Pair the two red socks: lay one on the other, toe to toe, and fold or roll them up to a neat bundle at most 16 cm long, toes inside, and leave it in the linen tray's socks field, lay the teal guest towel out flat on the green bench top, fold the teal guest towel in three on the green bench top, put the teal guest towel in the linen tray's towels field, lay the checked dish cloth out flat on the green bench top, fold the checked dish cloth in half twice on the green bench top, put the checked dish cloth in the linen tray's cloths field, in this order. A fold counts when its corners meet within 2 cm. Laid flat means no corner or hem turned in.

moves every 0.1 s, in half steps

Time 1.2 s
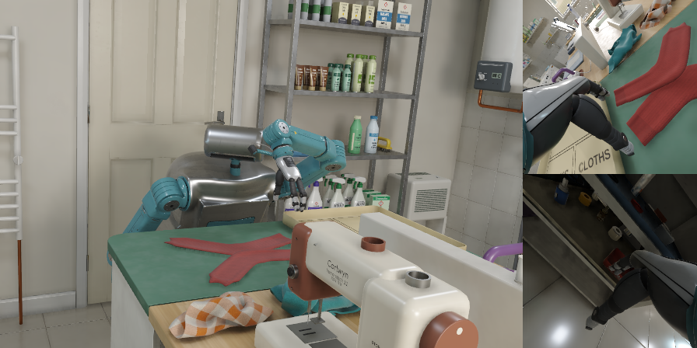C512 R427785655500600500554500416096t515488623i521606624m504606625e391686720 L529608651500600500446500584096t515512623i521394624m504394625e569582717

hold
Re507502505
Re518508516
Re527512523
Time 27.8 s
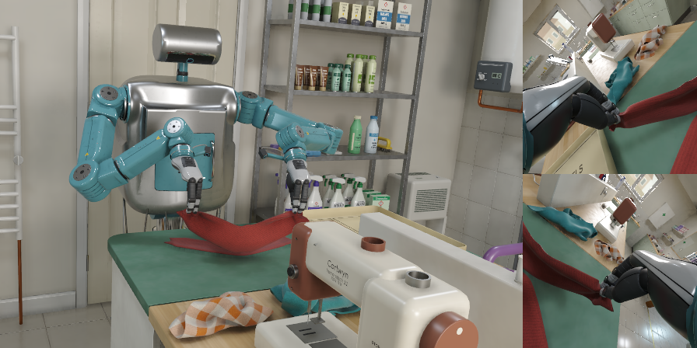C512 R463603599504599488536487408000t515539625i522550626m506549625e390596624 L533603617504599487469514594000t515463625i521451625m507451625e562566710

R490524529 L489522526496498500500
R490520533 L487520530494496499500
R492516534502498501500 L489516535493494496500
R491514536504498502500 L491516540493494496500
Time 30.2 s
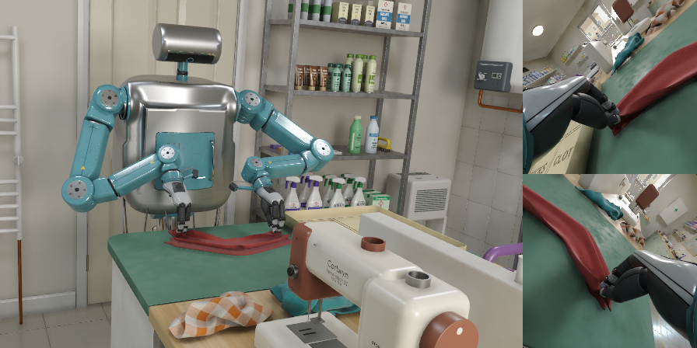C512 R452630637502600494539493408000t515539625i522550626m506549625e376611642 L522631656519594472446534577000t515463625i521451625m507451625e558585732

R498506504
hold
Li497522489
hold
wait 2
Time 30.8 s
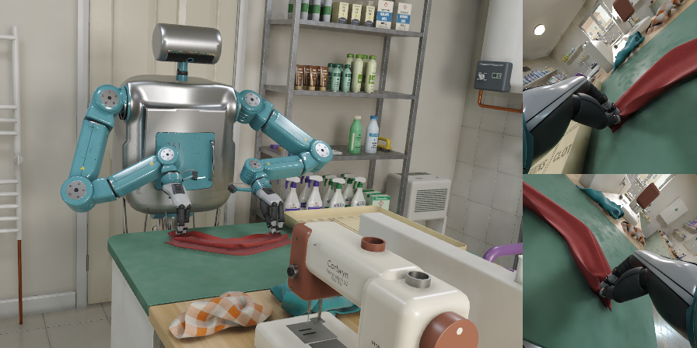C512 R452631637502600494539493408000t515539625i522550626m506549625e376611643 L522632656520594472445534576000t515463625i521451625m507452625e557586733

R496494494 L506494496
R492488489 L512488495
R492490489 L512488495
R496494491 L510492494
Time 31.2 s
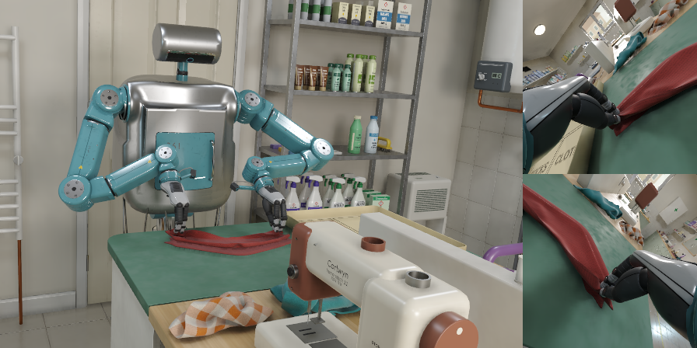C512 R451630636502600494539493408000t515539625i522550626m506549625e375610642 L524630655520594472445534576000t515463625i521451625m507452625e558584733

R500500491 L507498490
R502506492 L505504489
R504512491 L505510489
R506514492 L504512491
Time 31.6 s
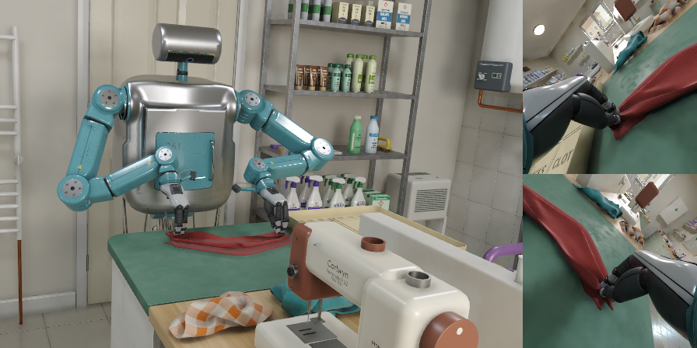C512 R452631634502600494539493408000t515539625i522550626m506549625e374610641 L525631653520594472445534576000t515463625i521451625m507452625e558584732

R505510494 L501510494
R501504498
hold
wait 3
Rt504531486i497481491m499492495 Lt504469485i498518491m498507495
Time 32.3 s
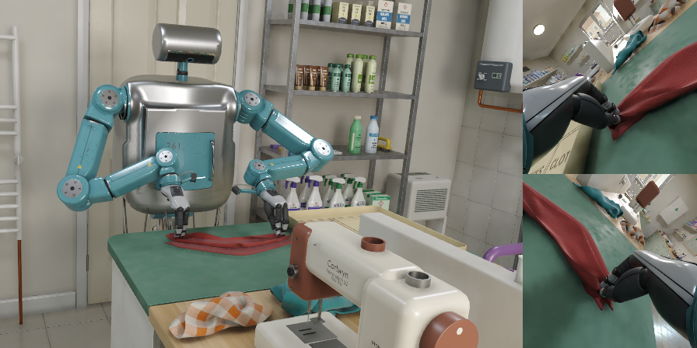C512 R452632633502600494539493408000t515539625i522550626m506549625e374610642 L525632653519594472445534576000t515463625i521451625m507452625e558585732

Rt502512494i499498498m499504498 Lt502487494i499502498m498496499
Rt500490499i499515500m499519501 Lt501508499i500484501m498480502
Rt500482500i500521500m500522501 Lt501516500i500479501m500477502
Rt501478500i499521499m500519500 Lt501520500i500478499m500480500
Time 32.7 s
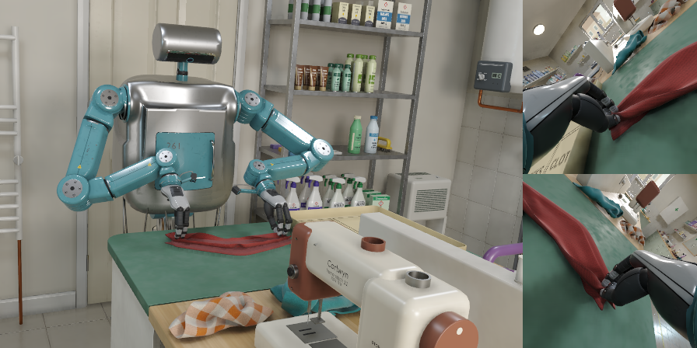C512 R452632633502600494539493408013t515534624i521561626m504563626e374610642 L525632653520594472445534576014t515467624i521440626m504436626e558585732

Rt500487501i500512500m500509500 Lt500513500i500487499m500491499
Rt500496500i500503500 Lt500504500i500496499m500498499
hold
hold
hold
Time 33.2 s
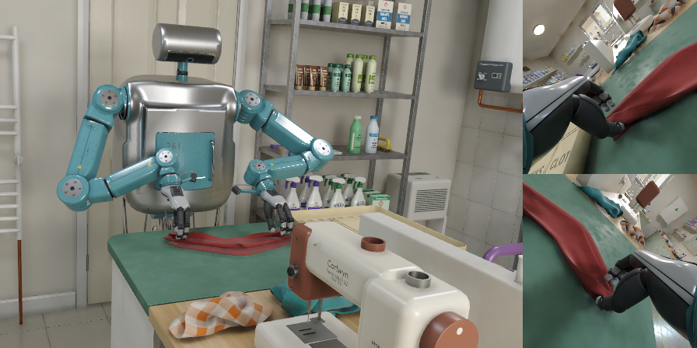C512 R452632633502600494539493408036t515521624i521572626m504572626e374610642 L525632653520594472445534576036t515479624i521428625m504428625e558585732

R501488498 L499490502
R501476498 L498480504
R501470498e514494485 L498474504e507488495
R501470498 L500470504502500501500
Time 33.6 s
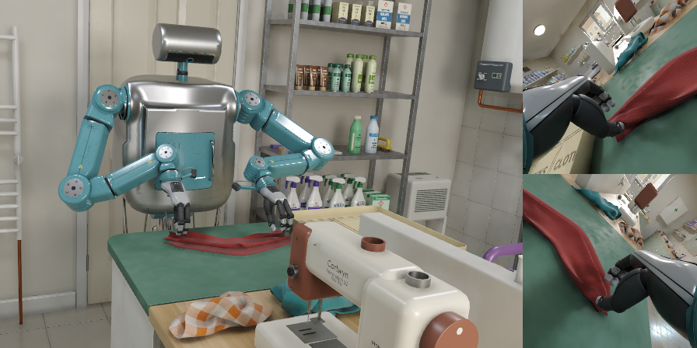C512 R452628633502600494539493408035t515521624i521572626m504572626e376609640 L525629653520594472445534576035t515479624i521428625m504428625e559583732

R496472494502502501500 L506468505507502504500
R490470488504506500500e509486478 L514464507511504505500
R480472481506508501500e495444430 L520466510510504507500
R471474472505508503500e481424417 L516480508506502505500
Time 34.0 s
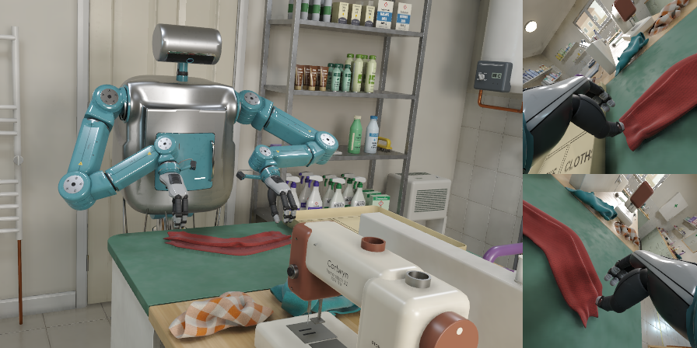C512 R450622631502600496536496407035t515521624i521572626m504572626e377604632 L527621655516596477446528579035t515478624i521428625m504428625e562577734

R474482476
R489492490502504501500 L502500501
R498498499502502501500
hold
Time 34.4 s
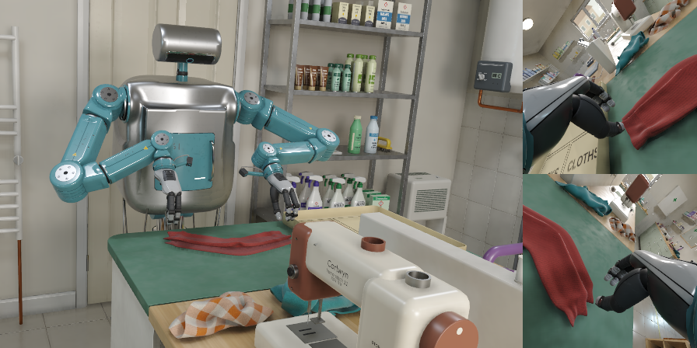C512 R446619628501600498533498406035t515521624i521572626m504572626e374598627 L528621655515596478446526580035t515478624i521428625m504428625e563575735

hold
hold
Re497492496
R500502500
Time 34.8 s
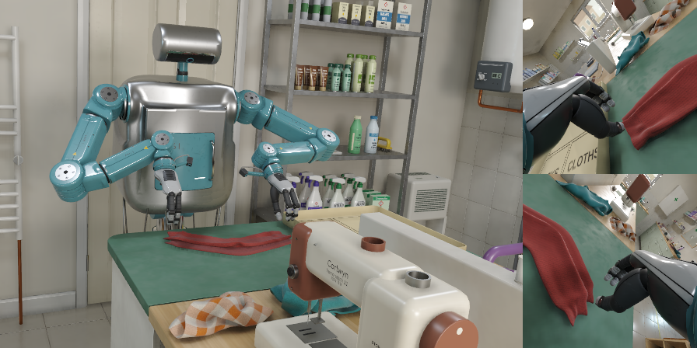C512 R447619628501600498534498406035t515521624i521572626m504572626e374597626 L528621655515596478446526580035t515478624i521428625m504428625e563575735

Re491484504 L500502500e497488501
R500502500e486478511 Le494482504
Re482472513 Le491478504
Re481472515 Le491480504
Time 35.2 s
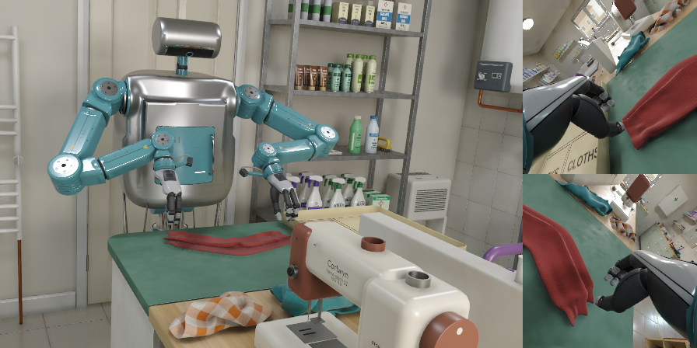C512 R447619628501600498533498406035t515521624i521572626m504572626e372593628 L528621655515596478446526580035t515478624i521428625m504428625e562572735

Re483468516 Le491476504
Re483466516 Le489474504
Re483464516 Le489474504
Re486464515 Le489474504
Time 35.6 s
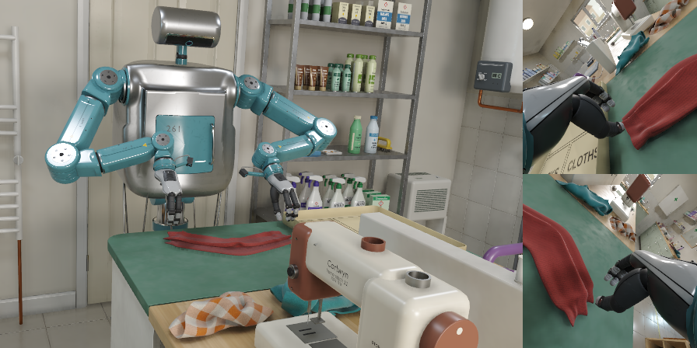C512 R447620628501600498533498406035t515521624i521572626m504572626e369586631 L528621655515596478446526580035t515478624i521428625m504428625e560566736

Re486464515 Le489474504
Re488466514 Le490476502
R500500500e491470513 Le491478500
R500498500e493476510 Le493482501
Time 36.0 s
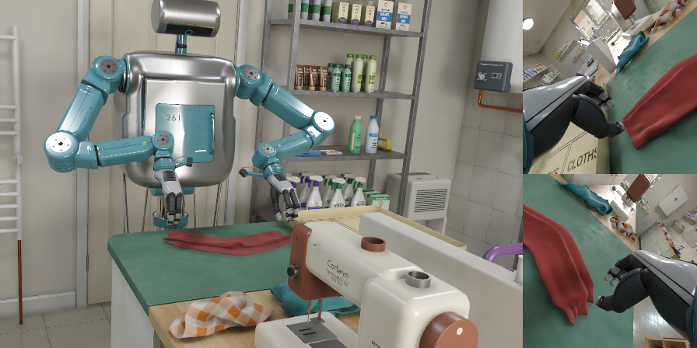C512 R446620628501600498533498406035t515521624i521572626m504572626e367579634 L528621655515596478446526580035t515478624i521428625m504428625e557561737

Re495480506 L500498500e493486501
hold
Re498492504 Le498492499
hold
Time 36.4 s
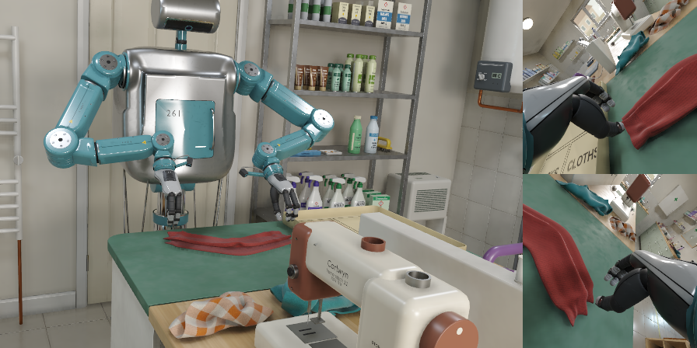C512 R446619628501600498533498406035t515521624i521572626m504572626e366576636 L528621655515596478446526580035t515478624i521428625m504428625e556559737

hold
hold
hold
hold
R490490479500494500500 L470500487500508500500
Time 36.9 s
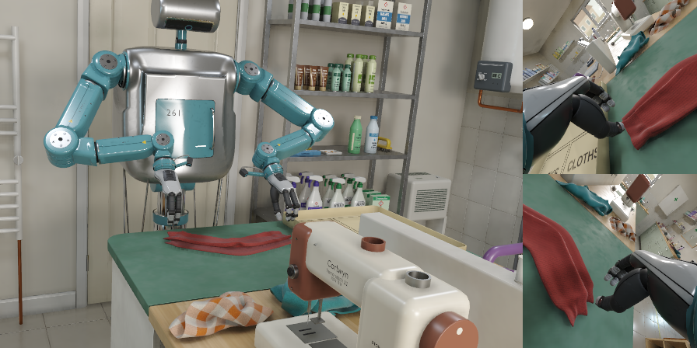C512 R446619628501600498534498406035t515521624i521572626m504572626e366575636 L528621655515596478446526580035t515478624i521428625m504428625e556559737

R482480460500490500500 L444500474498514499500
R479480452500488500500 L432502466498516499500
R480484454502488501500 L437504466498516499500
R482484455502488501500 L441504470498516499500
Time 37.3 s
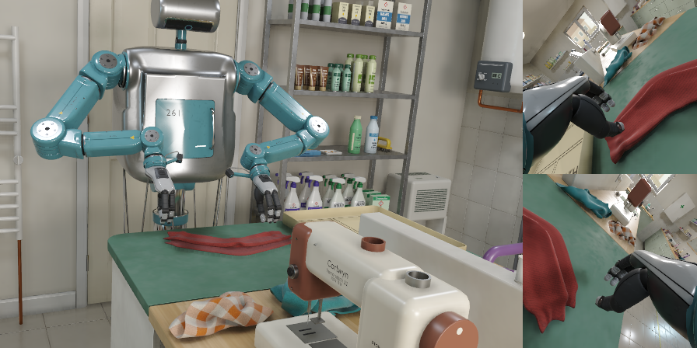C512 R442615618500600499542499409035t515521624i521572626m504572626e359569632 L514621648512596475456528586035t515478624i521428625m504428625e552565730

R482482455500488500500 L445504472498516499500e482516464
R480482454501488498500 L448504474498518499500
R478484455503488499500 L452502476496518498500
R477488457502488501500 L457504478496516498500
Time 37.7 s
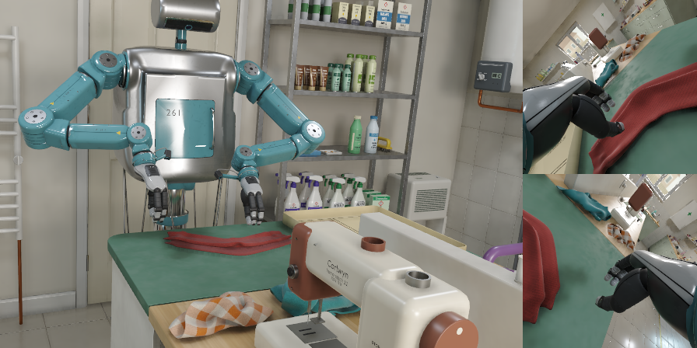C512 R437612608501600500550500414035t515522624i521572626m504572626e352562630 L503622643510595472468530590035t515478624i521428625m504428625e548568723

R477490457500488500500 L462506478498516499500
R477490457500488500500 L464512478
R476490459500486500500 L466516479e477514470
R474490458500484500500 L470522480
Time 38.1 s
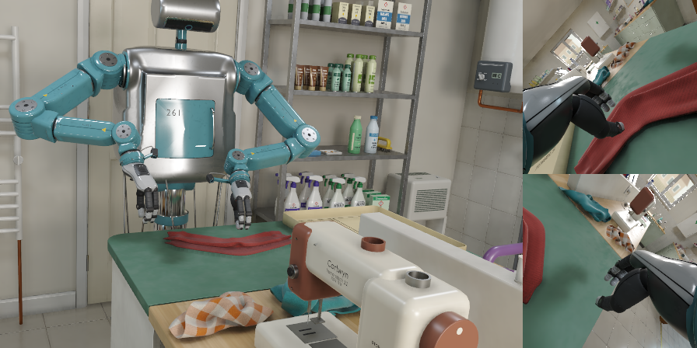C512 R432610599500600500559500419035t515521624i521572626m504572626e346556629 L495625638509595471473530591035t515478624i521428625m504428625e544571718

R473490455500484500500 L473526482
R471492454500484500500 L476532486
R471494454500486500500 L482530487
R481498470500492500500 L489518490
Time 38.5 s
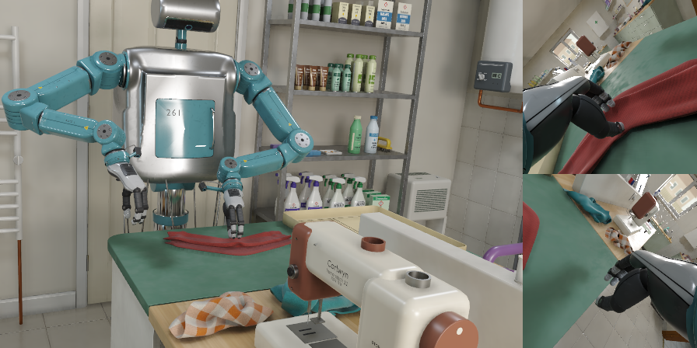C512 R427608591500600500567500426035t515521624i521572626m504572626e341550630 L491631635509595471473530591035t515478624i521428625m504428625e538575714

R494500490
L500502500
hold
hold
hold
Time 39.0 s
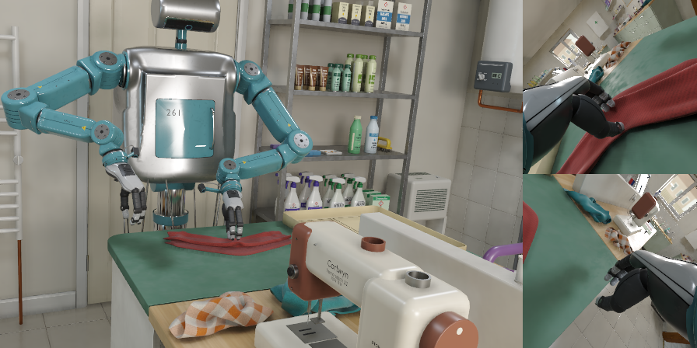C512 R426608589500600500568500426035t515521624i521572626m504572626e340549630 L490632635509595471473530591035t515478624i521428625m504428625e537576714

hold
L502502501
L500504500
L500506500
L500508500
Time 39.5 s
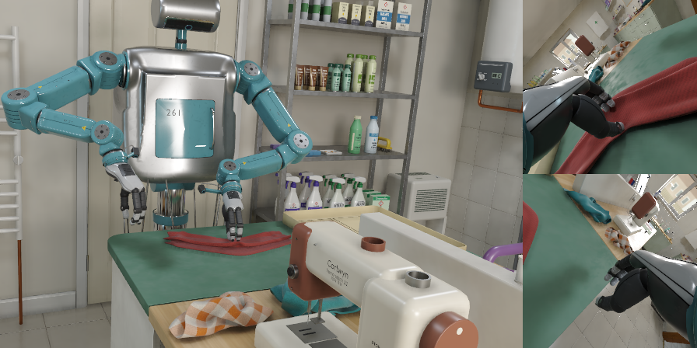C512 R426608590500600500568500426035t515522624i521572626m504572626e340549630 L490633635509595471473530591035t515478624i521428625m504428625e537576714

L501508498
L501506498
L500506500
hold
Lt500501500
hold
L501504498
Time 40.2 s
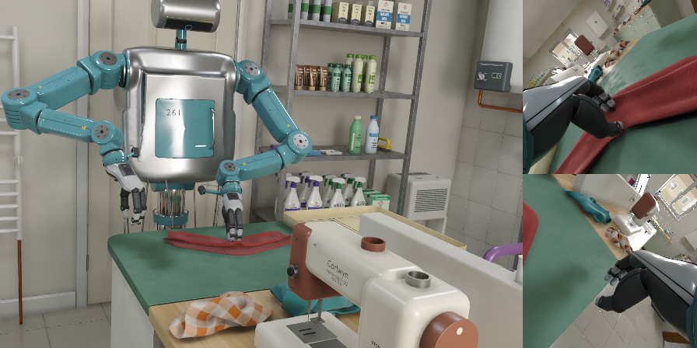C512 R426608590500600500568500426035t515521624i521572626m504572626e340549630 L490633635509595471473530591034t515477624i521428625m504428625e537576714

L503504495
L504502493t500502501
L503502490
L504500488
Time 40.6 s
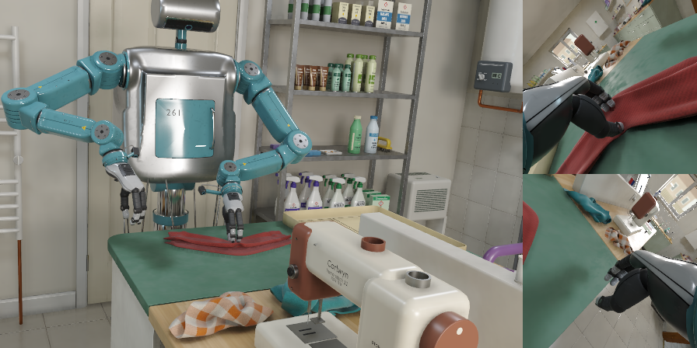C512 R426608590500600500568500426035t515522624i521572626m504572626e340549630 L490633633509595471473530591035t515478624i521428625m504428625e536576713

L504500488
L503500490
L503500490
L504500491
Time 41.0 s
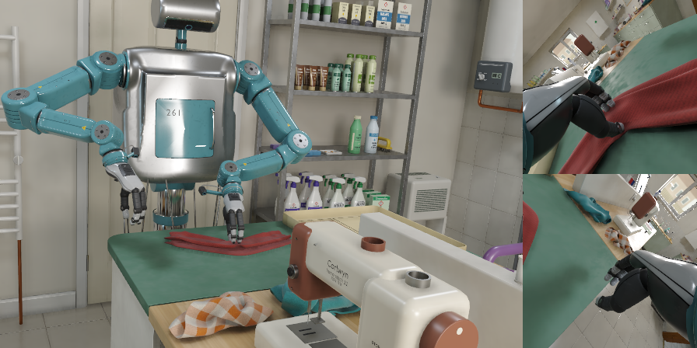C512 R426608590500600500568500426035t515521624i521572626m504572626e340549630 L491633631509595471473530591036t515479625i521428625m504428625e536576712

L504500491
L503500490
L504500488
L504500488t500499500
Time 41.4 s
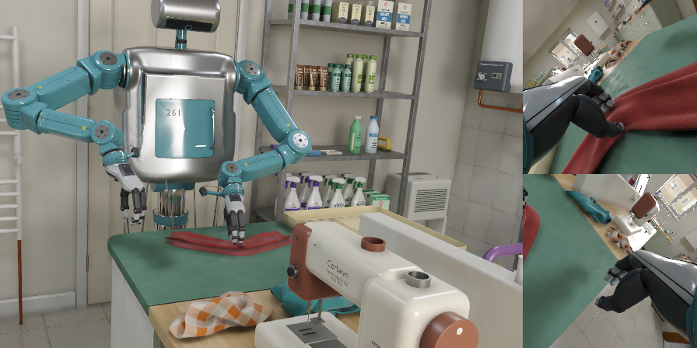C512 R426608590500600500568500426035t515521624i521572626m504572626e340549630 L492633629509595471473530591036t515479625i521428625m504428625e536575711

hold
hold
Lt500499499
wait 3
L500476500t500506500i500494500m500494500
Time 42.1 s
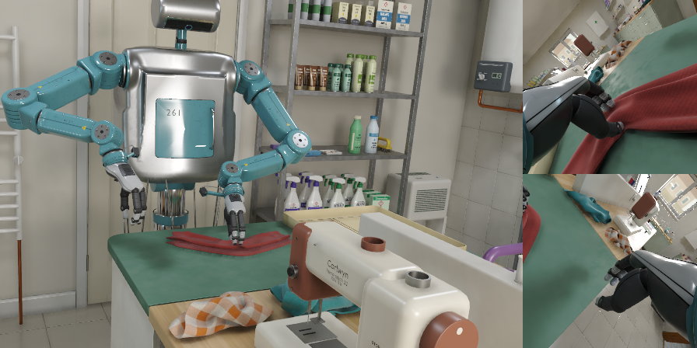C512 R426608590500600500568500426035t515521624i521572626m504572626e340549630 L492633629509595471473530591035t515478624i521428625m504428625e536575711

L498454499500502500500t500512500i500489500m500488500
L487454498506508501500t500514500i500487500m500486500
L470468496512514504500
L449478495513518504500e496484464
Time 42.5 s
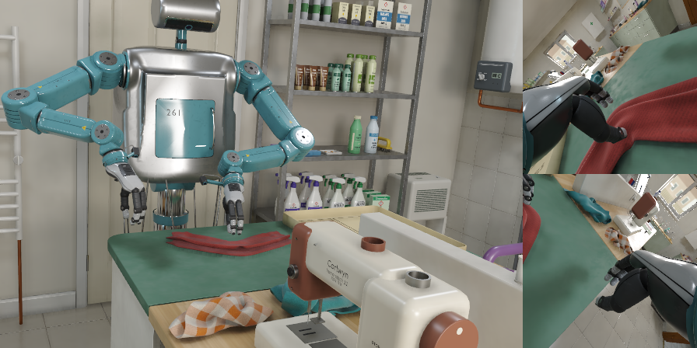C512 R426608590500600500568500426035t515522624i521572626m504572626e340549630 L489624628507597475478526594060t515491624i521416625m504415625e538572709

Re499494497 L434484494514520503500
L429490498514520503500
L430492501514518503500
L436494504513516502500
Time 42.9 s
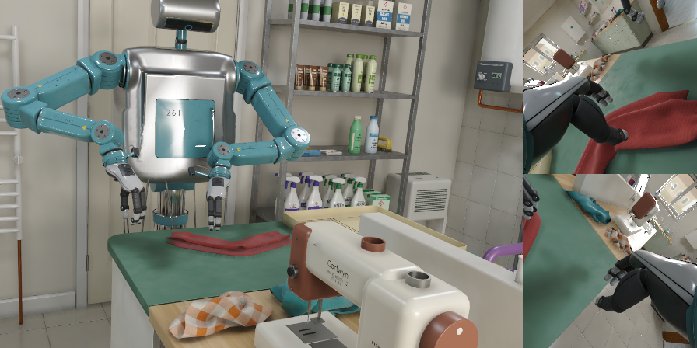C512 R426608589500600500568500426035t515521624i521572626m504572626e340548629 L474622629502599484491516598064t515492624i521414625m504413625e533571700

L442498504511516501500
L445500506511516501500
L447500507511514501500e474496471
L448504510509514500500
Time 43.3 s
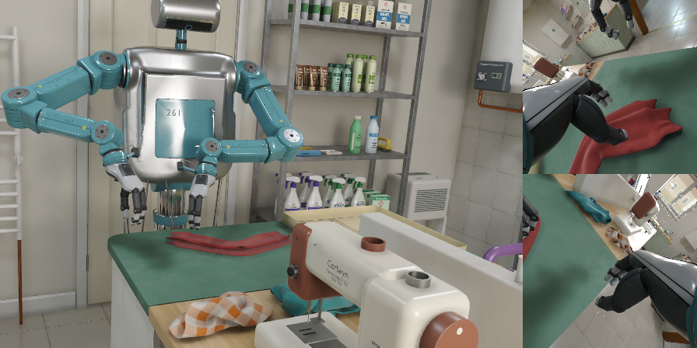C512 R426608590500600500568500426035t515521624i521572626m504572626e340548629 L462622630500600492502508600064t515492624i521414625m504413625e527571694

L450508511509516500500
L450510511509516500500
L455510509509514500500
L472508506
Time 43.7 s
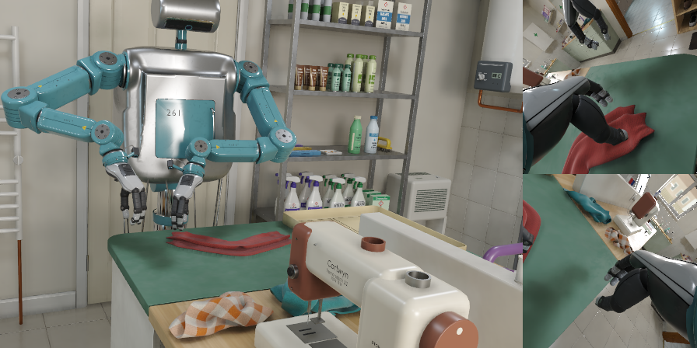C512 R426608590500600500568500426035t515521624i521572626m504572626e340548629 L451624633500600499514501599064t515492624i521414625m504413625e521571690

hold
hold
hold
hold
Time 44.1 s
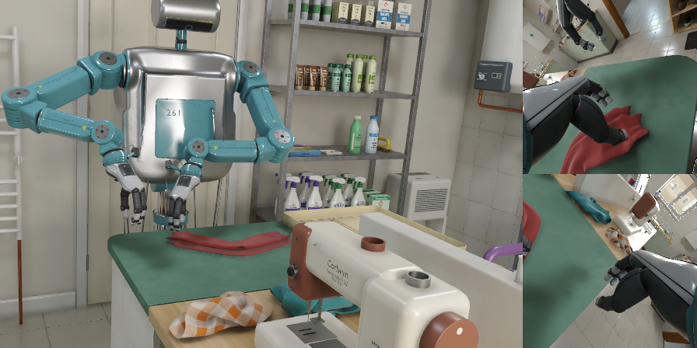C512 R426608590500600500568500426035t515522624i521572626m504572626e340548629 L450624633500600500514500599064t515492624i521414625m504413625e520571690

L502512501500502500500
L504526502
L504532502
L504530502e498504504
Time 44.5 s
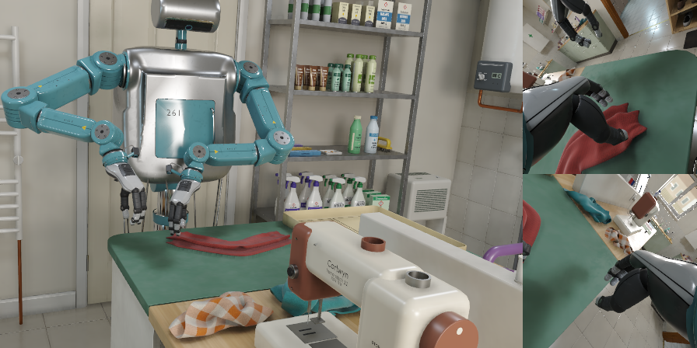C512 R426608590500600500568500426035t515522624i521572626m504572626e340548629 L451628634500600500515500599064t515492624i521414625m504413625e520573691

L504528502
L504526502
L504518502502500501500
hold
